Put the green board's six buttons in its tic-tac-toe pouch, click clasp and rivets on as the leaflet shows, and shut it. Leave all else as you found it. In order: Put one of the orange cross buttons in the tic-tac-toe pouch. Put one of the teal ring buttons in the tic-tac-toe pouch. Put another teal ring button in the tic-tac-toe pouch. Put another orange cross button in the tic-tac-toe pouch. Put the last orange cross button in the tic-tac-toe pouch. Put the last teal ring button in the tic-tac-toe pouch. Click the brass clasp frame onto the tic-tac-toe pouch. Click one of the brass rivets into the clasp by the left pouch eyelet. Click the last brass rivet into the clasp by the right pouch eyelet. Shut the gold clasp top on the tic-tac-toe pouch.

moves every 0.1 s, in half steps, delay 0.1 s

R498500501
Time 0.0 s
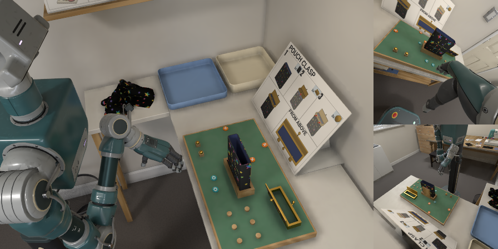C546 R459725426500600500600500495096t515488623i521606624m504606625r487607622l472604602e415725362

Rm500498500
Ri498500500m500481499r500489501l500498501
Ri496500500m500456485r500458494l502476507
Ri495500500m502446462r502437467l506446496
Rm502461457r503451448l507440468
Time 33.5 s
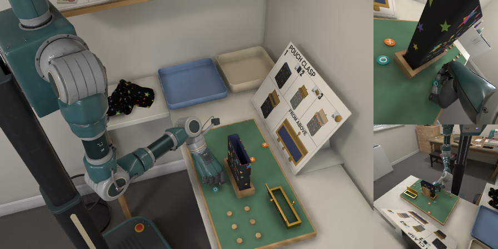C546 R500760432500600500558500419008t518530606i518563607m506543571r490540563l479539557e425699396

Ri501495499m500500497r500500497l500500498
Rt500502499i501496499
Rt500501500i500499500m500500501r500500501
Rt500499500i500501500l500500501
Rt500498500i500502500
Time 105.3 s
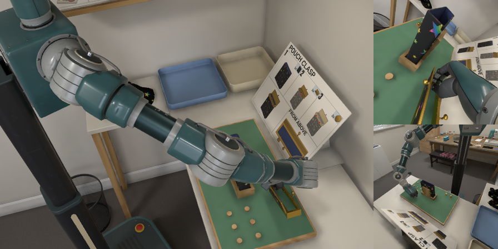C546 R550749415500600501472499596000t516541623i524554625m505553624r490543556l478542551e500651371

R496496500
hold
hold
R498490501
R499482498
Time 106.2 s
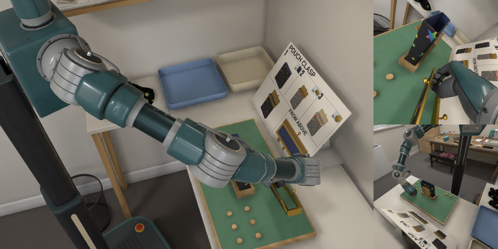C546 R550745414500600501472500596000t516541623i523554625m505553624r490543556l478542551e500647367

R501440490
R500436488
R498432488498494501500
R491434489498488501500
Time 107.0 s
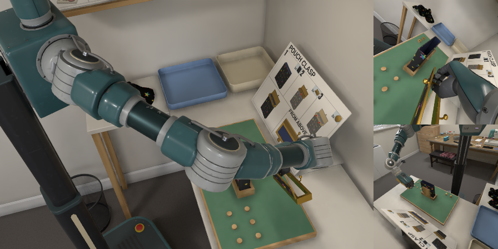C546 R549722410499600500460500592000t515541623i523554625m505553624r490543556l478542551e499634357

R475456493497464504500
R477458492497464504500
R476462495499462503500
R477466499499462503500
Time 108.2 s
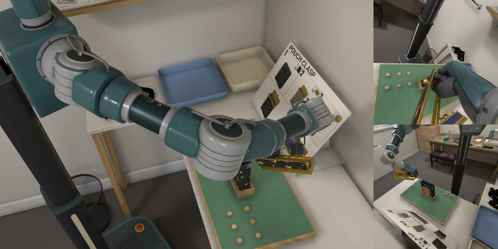C546 R536705408498600497407499538000t515541623i523554625m505553624r490543556l478542551e502628359

R479492500500464500500
R481494499500464500500
R483496498499464498500
R483496498499464498500
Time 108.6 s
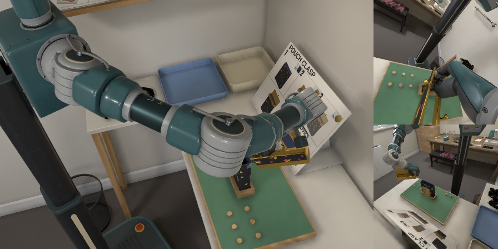C546 R532704408498600496401499513000t515541623i523554625m505553624r490543556l478542551e503628360

R481496499500464500500
R483496498498464501500
R483496498498464501500
R483496498500462500500e508490509
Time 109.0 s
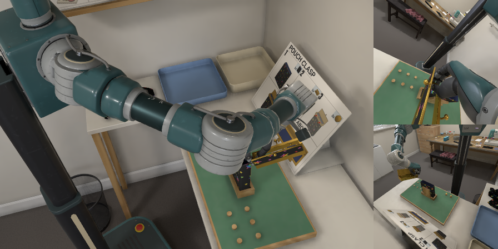C546 R529703408499600496401499487000t515541623i523554625m505553624r490543556l478542551e503627361

R485496497500462500500e508492509
R487498501498464501500
R487500501497464502500
R488500502497464504500
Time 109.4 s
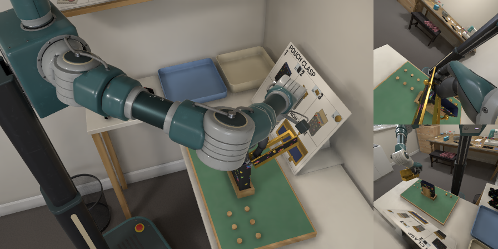C546 R527703407500600495408498462000t515541623i523554625m505553624r490543556l478542551e504626363

R488500502497464504500
R488500502497464504500
R486500503497464504500
R488500502497464502500
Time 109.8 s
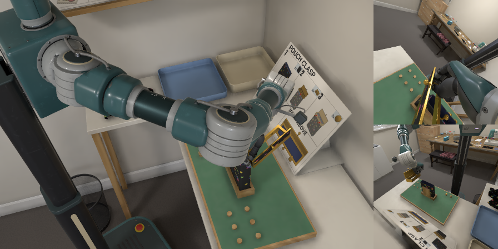C546 R525703407499600493420495440000t515541623i523554625m505553624r490543556l478542551e505627365

R488500502497464502500
R489500504497464502500t501536478i496478488
R491500505496464505500e509494520
R495502507493464504500e512486525
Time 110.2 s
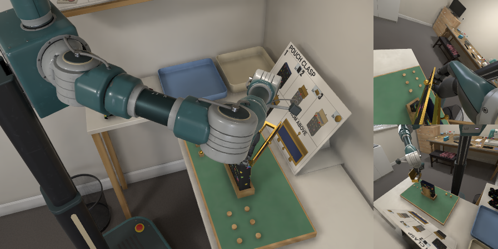C546 R523704408499600491438492422000t514541623i523554625m505553624r490543556l478542551e506627367

R496504509493464504500e513482527
R496506509492464502500e514484533
R496504509492466502500e513480532
R496502509492466502500e512478530
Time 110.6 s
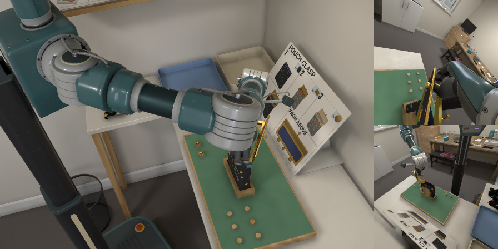C546 R523705409498599486461486409000t514541623i523553625m505554625r490543556l478542551e509624373

R496502509493464504500e510490529
R496504509492464502500e508494526
R495506512492466502500e506502522
R498506513491466500500e506504522
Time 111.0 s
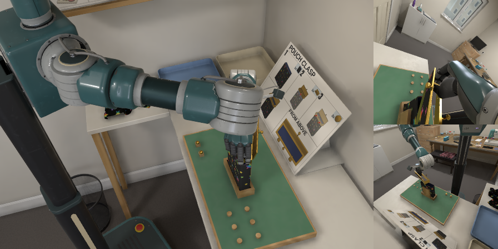C546 R523706411500598480485480403000t514541623i523553625m505554625r490543556l478542551e511621379

R499504514491466500500e506504527
R501504513490468499500
R499500510495480498500
R497500504497492499500
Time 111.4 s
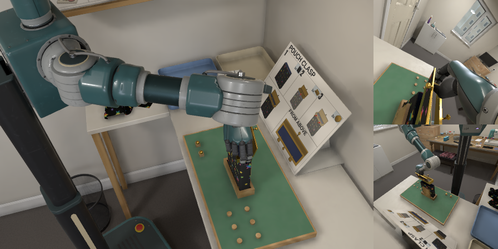C546 R523707413505597474508474404000t514541623i523553625m505554625r490543556l478542551e512622384

hold
hold
Rt502536479m499481489
R497498504500494500500
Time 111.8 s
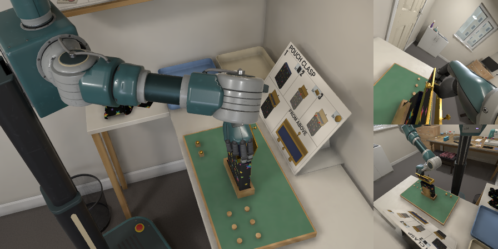C546 R524707413506596473511473404000t514541623i523553625m505554625r490543556l478542551e512622385

R498502508496484500500
R499504510493478499500
R499506510493480499500
R500508509495484498500
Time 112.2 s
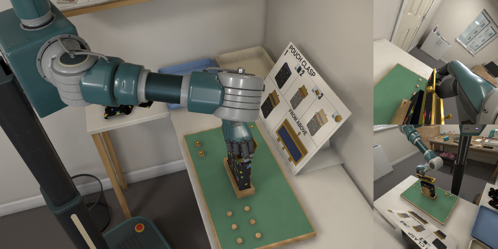C546 R524708414509595471520470407000t514541623i523553624m507554625r490543556l478542551e513622387

R501512506495488498500
R500512504495490498500
R499508503t503536479i496480490m497480488
R498504501497498499500
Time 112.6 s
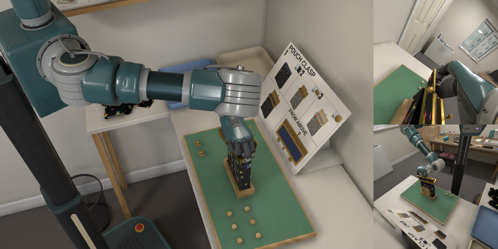C546 R525710415512594468528466410000t514541623i523553624m507554625r490543556l478542551e513624391

hold
hold
hold
R497500502500502500500
R497500502502504499500
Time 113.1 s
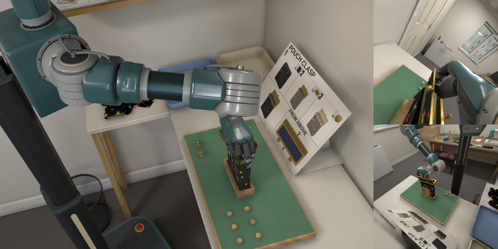C546 R525711415512594467529465411000t514541623i523553625m506554625r490543556l478542551e513624391

R497502499502508499500
R497504499502512499500
R499506498500512500500
R498504501500512500500i496480489m498480487
